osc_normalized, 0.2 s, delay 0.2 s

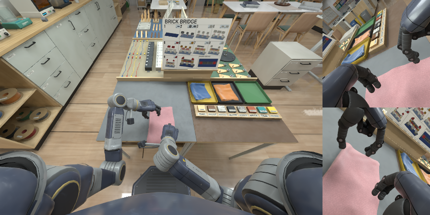R 325 -27 67, 16 -2 -99, 97 -19 16, 50, tips 15 14 125, 23 80 125, 6 80 125, -10 40 66, -21 39 60. L 444 52 86, 7 -17 -98, -32 93 -18, 50, tips 15 -15 125, 23 -79 125, 6 -79 126, -10 -40 66, -22 -39 59. Base. Head 0 54. Camera 105 0 644, 58 0 -81, 0 -100 0

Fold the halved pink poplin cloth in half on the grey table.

[-0.036, -0.060, 0.015, 0.007, -0.113, 0.134, -0.04, 0.000, 0.000, 0.000, 0.000, 0.000, 0.000, 0.000, 0.000, 0.000, 0.000, 0.000, 0.000, 0.000, 0.000, 0.000, -0.132, 0.049, 0.024, -0.087, -0.059, 0.151, -0.04, 0.000, 0.000, 0.000, 0.000, 0.000, 0.000, 0.000, 0.000, 0.000, 0.000, 0.000, 0.000, 0.000, 0.000, 0.000, 0.000, 0.000, 0.000, 0.000, 0.000]
